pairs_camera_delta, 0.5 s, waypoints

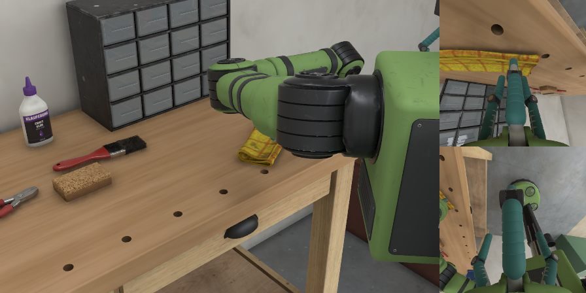R 434 -134 1032, 1 86 51, 100 4 -9, 102. L 143 -28 1278, -49 64 59, 12 72 -69, 35. Camera 686, -1 -86 -51

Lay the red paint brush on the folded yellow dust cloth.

R: position x=-1 y=+0 z=+0 | L: position x=-98 y=-20 z=-24 rotation rx=+0.0 ry=+0.1 rz=-10.2 grip=+7
